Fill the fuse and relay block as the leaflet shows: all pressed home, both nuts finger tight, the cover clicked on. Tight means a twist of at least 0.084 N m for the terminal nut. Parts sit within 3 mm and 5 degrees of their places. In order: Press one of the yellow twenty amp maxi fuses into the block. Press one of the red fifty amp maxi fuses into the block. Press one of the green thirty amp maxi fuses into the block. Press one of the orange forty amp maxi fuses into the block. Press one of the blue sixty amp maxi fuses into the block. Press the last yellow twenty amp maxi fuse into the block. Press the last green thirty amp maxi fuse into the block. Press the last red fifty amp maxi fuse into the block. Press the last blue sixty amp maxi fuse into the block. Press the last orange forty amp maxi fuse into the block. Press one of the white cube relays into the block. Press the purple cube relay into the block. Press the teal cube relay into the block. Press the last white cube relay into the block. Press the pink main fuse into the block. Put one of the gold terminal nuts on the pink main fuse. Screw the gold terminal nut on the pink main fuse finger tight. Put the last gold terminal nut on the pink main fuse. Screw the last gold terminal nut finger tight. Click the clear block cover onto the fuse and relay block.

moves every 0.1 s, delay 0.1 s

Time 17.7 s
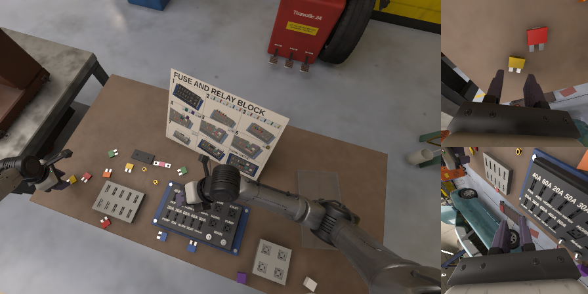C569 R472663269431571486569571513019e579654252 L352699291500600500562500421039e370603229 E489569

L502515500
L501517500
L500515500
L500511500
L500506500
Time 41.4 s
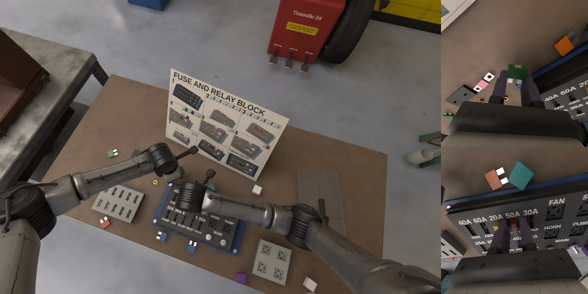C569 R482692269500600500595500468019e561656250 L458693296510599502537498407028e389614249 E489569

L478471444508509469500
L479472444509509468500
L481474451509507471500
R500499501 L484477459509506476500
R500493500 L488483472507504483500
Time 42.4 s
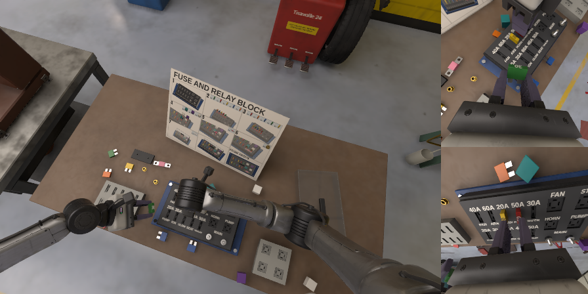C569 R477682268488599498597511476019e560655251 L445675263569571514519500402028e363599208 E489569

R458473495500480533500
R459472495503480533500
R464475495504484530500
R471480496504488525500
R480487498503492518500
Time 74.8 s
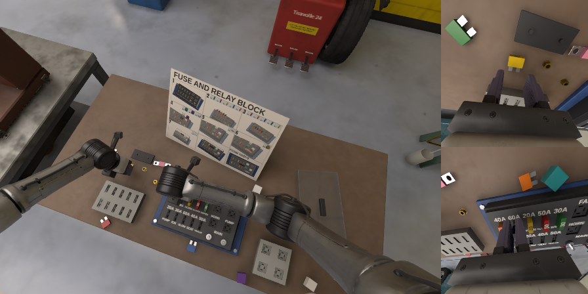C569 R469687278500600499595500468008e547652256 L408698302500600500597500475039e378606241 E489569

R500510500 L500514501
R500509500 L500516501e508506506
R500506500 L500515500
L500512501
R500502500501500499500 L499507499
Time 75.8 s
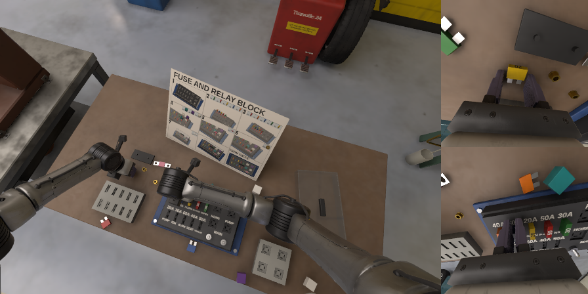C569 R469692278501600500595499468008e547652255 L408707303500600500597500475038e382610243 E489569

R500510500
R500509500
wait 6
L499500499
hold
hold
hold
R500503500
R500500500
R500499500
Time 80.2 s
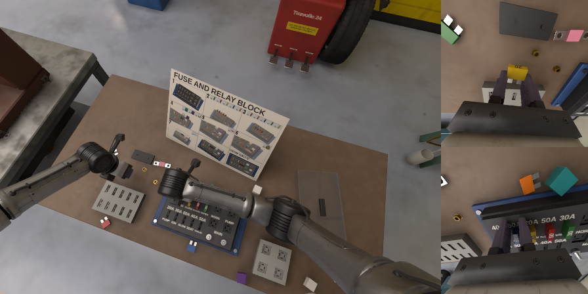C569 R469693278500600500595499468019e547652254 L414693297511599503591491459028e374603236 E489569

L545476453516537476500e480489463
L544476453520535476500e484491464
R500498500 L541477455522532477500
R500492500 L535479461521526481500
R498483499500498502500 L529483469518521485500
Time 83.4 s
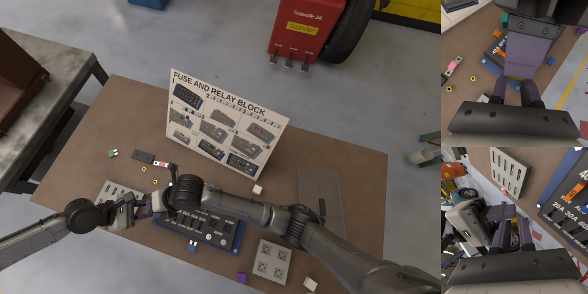C569 R448670264430570486569571514019e557656249 L445675263569571514520500402028e363598210 E489569

hold
R500500500500500500481
hold
hold
hold
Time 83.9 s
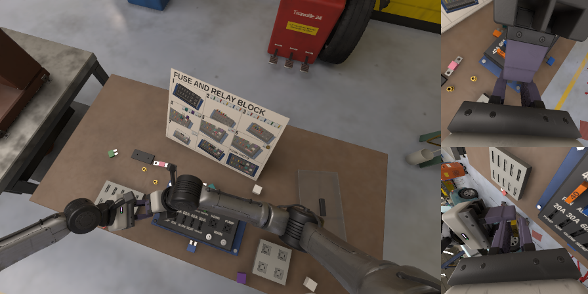C569 R448670264430570486569571514017e557656249 L445675263569571514520500402028e363598210 E489569

hold
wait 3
L500501499500500500514
L500501499500500500512
hold
L501501500
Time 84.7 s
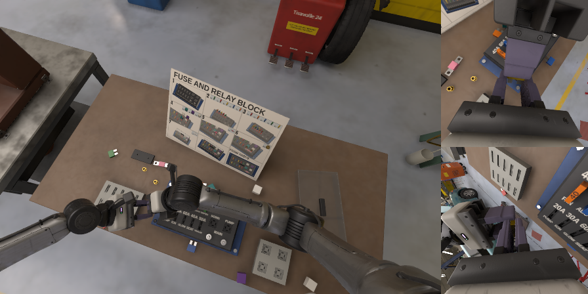C569 R448670264430570486569571514008e557656249 L445675263569571514520500402028e362598210 E489569

hold
hold
hold
hold
R507500501499501498500 L494494499
R513501501498503494500 L488489500498498500500
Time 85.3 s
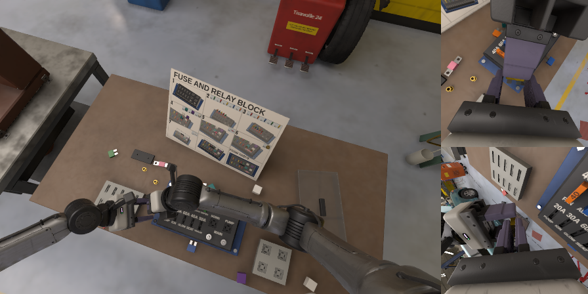C569 R448670264430570486569571514008e557656249 L445675263569571514520500402040e362598209 E489569

R513507499497509483500 L481490506490490501500
R510513497495515471500 L477495514482481502500
R507515495496520464500e462494502 L475503523474471503500
R506517495497522461500 L475509529469465504503
R506521495500522463500 L477512531468461505500
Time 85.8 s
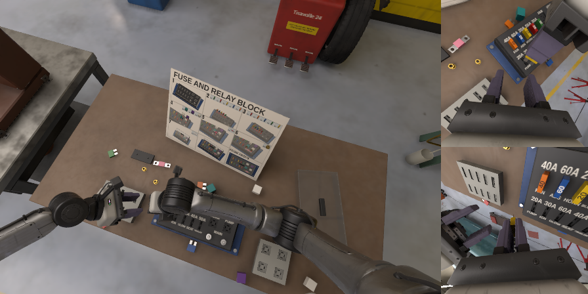C569 R454675263463593493593536491008e545654249 L434673270562577513549474417040e361594211 E489569

R505523494502520468500e464490500 L477513531470459506500e506500525
R503523495503513480500e481491507 L477513530471458506497e507500525
R502519500502506491500e494495507 L477512532473457506500e508501525
R502511501 L478512531475455507500e509502525
L477513530477454507500
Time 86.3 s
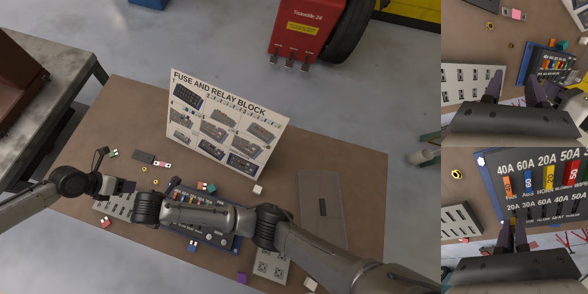C569 R456686261500600500595500467008e536651250 L422679286545589509589455493040e365595224 E489569

R499500499 L476513530479454507500
L476512531480453508500
L477512531482452508500e514503528
L477512531484452508500
R500500500 L476512531487451509500
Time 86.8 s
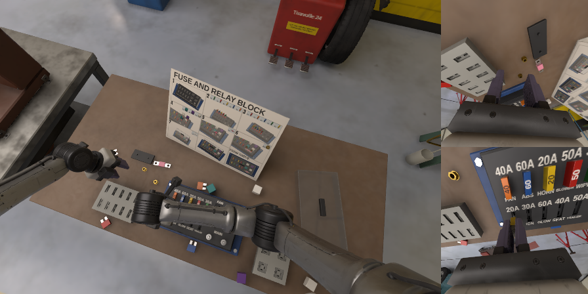C569 R456687261500600500595500468008e536651250 L411685300528596506568476569038e370597234 E489569

L477512531488451510500
L477511531490451510500
L477511530492451510500e523506527
L479512527495456509500e524507526
L483514522497463508500
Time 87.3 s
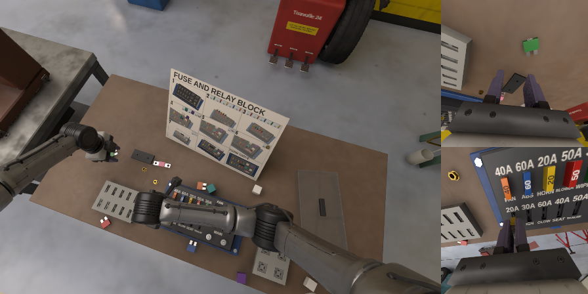C569 R456687261500600500595500468008e536651250 L399691316508600501490500600038e381601248 E489569

L490516513499476506500
L495516506500488503500
L498510502
hold
L500501500
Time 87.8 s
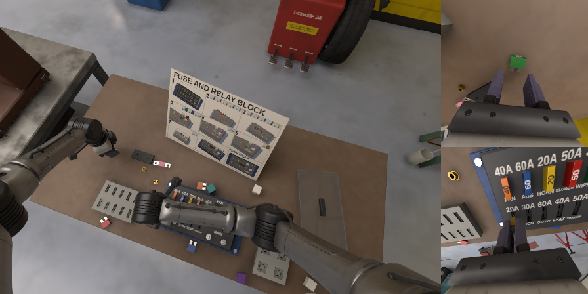C569 R456687261500600500595500468008e536651250 L394698323500600500454500589038e390606255 E489569

hold
hold
hold
hold
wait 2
R500504500 L499508500499500500500
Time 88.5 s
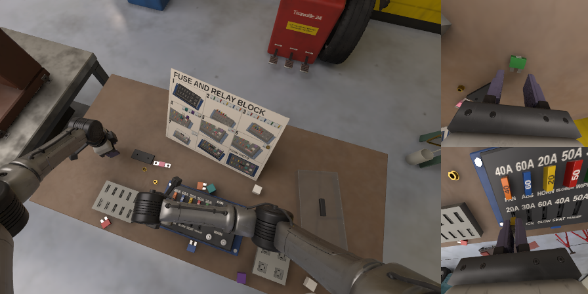C569 R456687261500600500595500468008e536651250 L394698323500600500454500589038e390606255 E489569

R501508501 L498516501499501500500
R502510500 L499520501
R501510500 L500518500
L500511500
R500503500 L500505500
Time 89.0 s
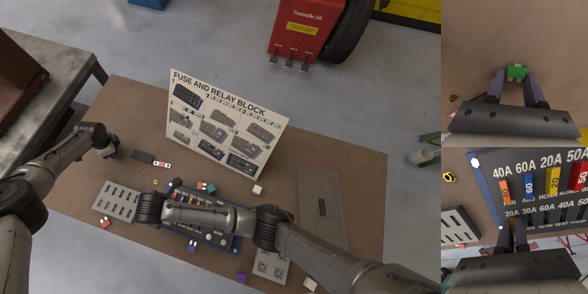C569 R456691261500600500595500468008e536652249 L393706323500600499455501589038e396612257 E489569

hold
R500502500499500500500
hold
hold
R500504500 L499500500500500500462
R500507500
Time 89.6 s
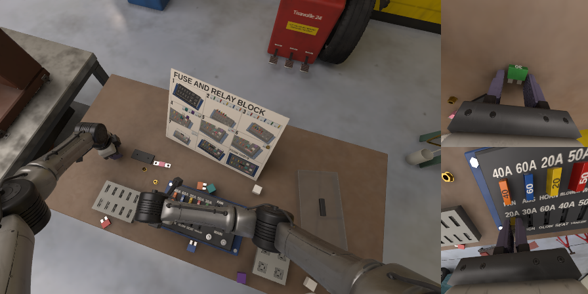C569 R456691261500600499595500468008e536652249 L393706323500600499455501589038e396612257 E489569

R500510500
R500511499 L500500500
R500509500
hold
hold
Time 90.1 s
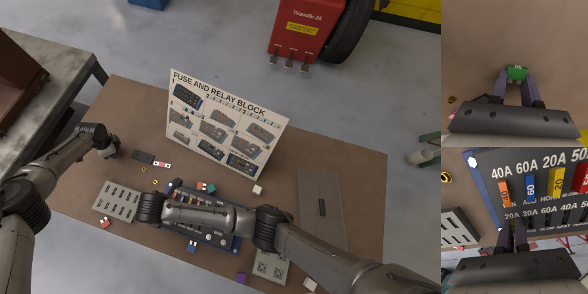C569 R456692261500600499595499468008e536652249 L393707323500600500455500589028e396612257 E489569

hold
hold
R500503500
R500500500
R500499500
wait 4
R500498500
hold
hold
R500499500500500500515 L500493500
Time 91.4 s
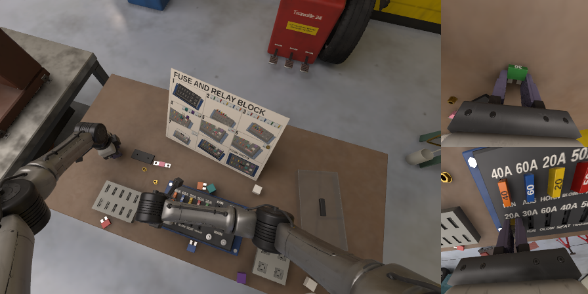C569 R456692261500600499595500468008e536652249 L393706323500600499455501589028e396612257 E489569

R500500500500500500511 L501483500500501500500
L504472495501509498500e474477492
L510468488501520496500
L517474479503533493500
L524484472505544490500
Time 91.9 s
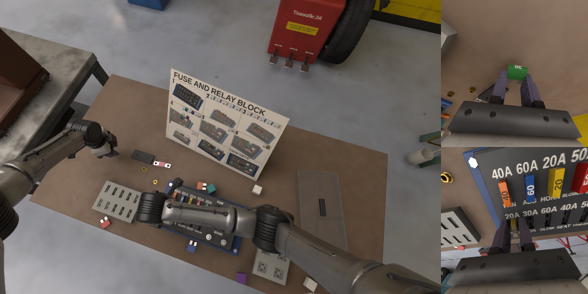C569 R456692261500600499595500468019e536652249 L397694319505600501480500598028e384602251 E489569

L527489469507549489500
L527490469509550490500e479492475
L527490470511550490500e481491475
R500499500 L527490469513550491500e483494476
R500495499 L527490469516549491500e485497476
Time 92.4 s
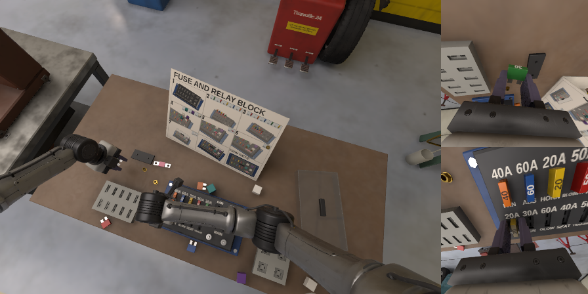C569 R456692261500600499595500468019e536652249 L409689305523597505555483582028e374599240 E489569

R500490499 L527490469517548491500
R499482501500498503500 L527490469519547492500
R499477502499495507500 L527490470521546493500
R498476503498490514500 L527489470523546493500
R497477504498486521500e526503510 L527489470525545493500
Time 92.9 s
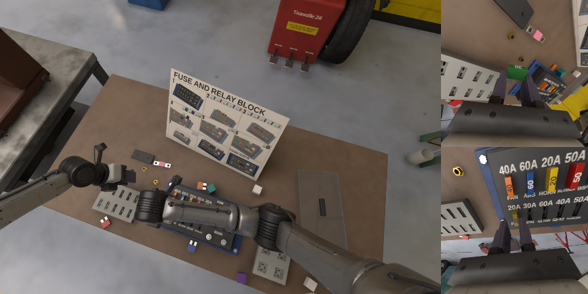C569 R455683261489599497596510475019e540652251 L425683287544589510590456495028e366598225 E489569

R497477505499484526500 L527489470527543493500
R497477505501483528500 L527489469528542493500e493497481
R496478504502483528500 L526489469530541494500
R496478504503485527500 L525489470531539495500
R497481504503488523500 L523491473530535496500
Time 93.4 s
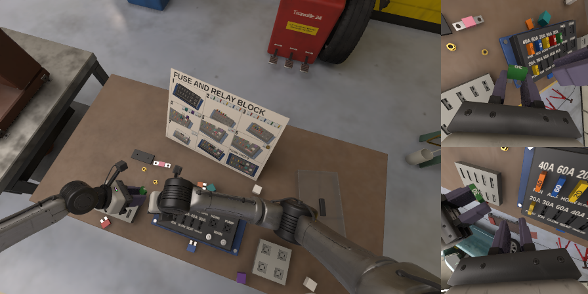C569 R453672264450586490587550501019e552654254 L437678273560579513556469423028e363597216 E489569

R499484503503491519500 L519492477526529496500
R499489502503494513500 L514494484519520497500
R499493502502496509500 L508496490512512499500
L504498496506506499500
hold
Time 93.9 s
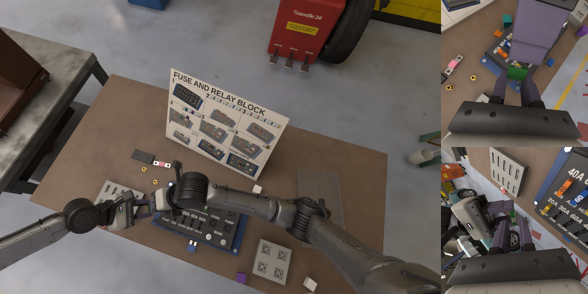C569 R453665265431571486569571514019e562654255 L445674263569571514520500402028e362598210 E489569

hold
hold
L500500500
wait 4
R500501500
hold
hold
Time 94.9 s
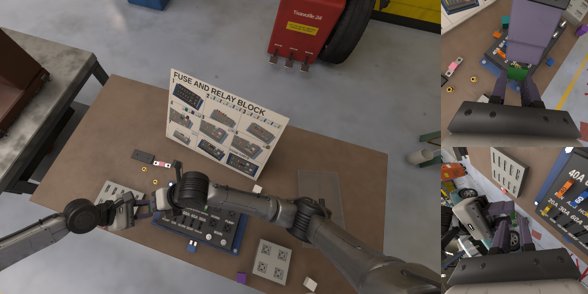C569 R453666265431571486569571514019e562654254 L445674263570570514520500402028e362598210 E489569

hold
R495504499
R491508498
R489510497
R490510498
R493506499
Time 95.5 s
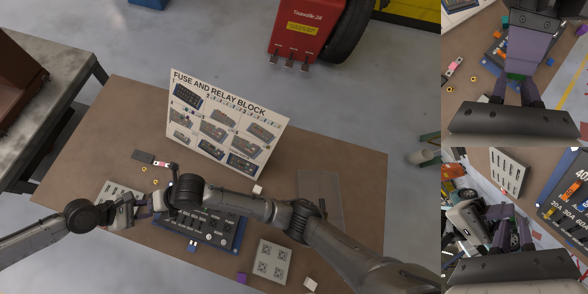C569 R449669264431571486569571514019e560655253 L445674263570570514520500402028e362598210 E489569

hold
R500500500501499500500
R501500500501499499481
hold
hold
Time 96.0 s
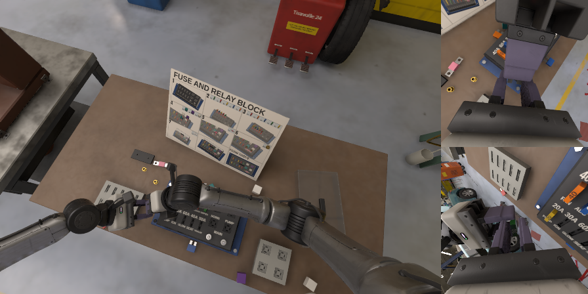C569 R448670264431571486570570515019e558655253 L445674263570570514520500402028e362598210 E489569

hold
hold
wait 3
L500500500500501500515
L500500500500501500512
hold
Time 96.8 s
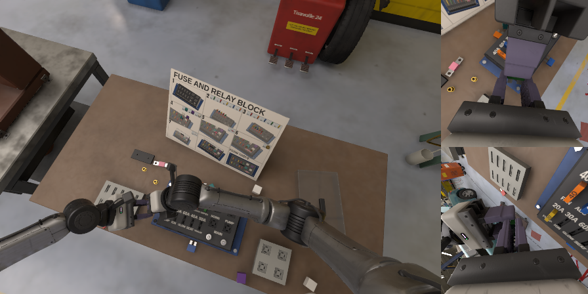C569 R448670264431571486570570514008e558655253 L445675264570570514520500402028e362598210 E489569

hold
L500500500500500500500
hold
hold
hold
R507500501499501498500 L496495499
